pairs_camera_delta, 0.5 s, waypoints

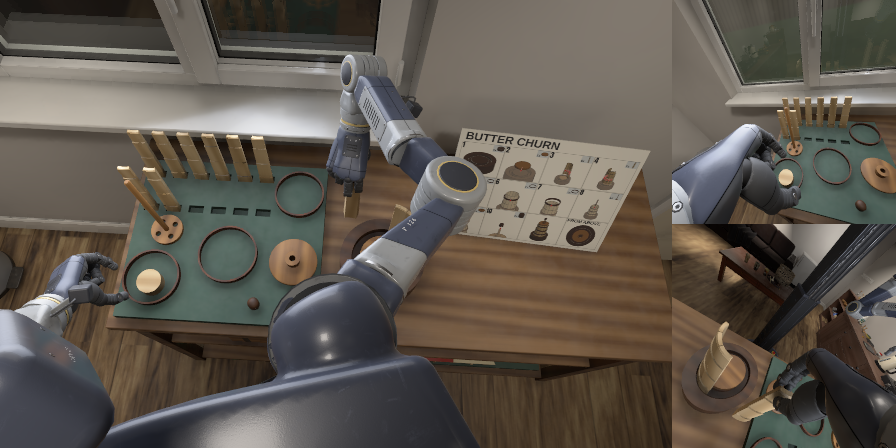R 39 -85 1014, -1 39 92, -20 90 -38, 5, tips 15 36 125, 24 55 126, 6 57 125, -10 43 56, -22 42 51. L -391 101 855, 37 17 91, 46 82 -34, 29, tips 15 -16 124, 15 -77 126, 6 -43 74, -10 -40 66, -21 -39 59. Base. Camera 1195, 0 -39 -92

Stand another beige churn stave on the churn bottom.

R: position x=+68 y=+27 z=-2 rotation rx=+0.1 ry=-6.5 rz=-17.1 grip=-5 thumb thumb_x=+5 thumb_y=+23 thumb_z=-10 index index_x=-3 index_y=-12 index_z=-5 middle middle_x=-1 middle_y=-10 middle_z=-5 ring ring_x=+0 ring_y=-1 ring_z=+0 little little_x=+0 little_y=+0 little_z=+0 | L: position x=-1 y=+1 z=+0 grip=+1 thumb thumb_x=+0 thumb_y=+0 thumb_z=+0 index index_x=+0 index_y=+0 index_z=+0 middle middle_x=+0 middle_y=+0 middle_z=+0 ring ring_x=+0 ring_y=+0 ring_z=+0 little little_x=+1 little_y=+0 little_z=+0 | base forward=+0 left=+0 turn_left=+0.0
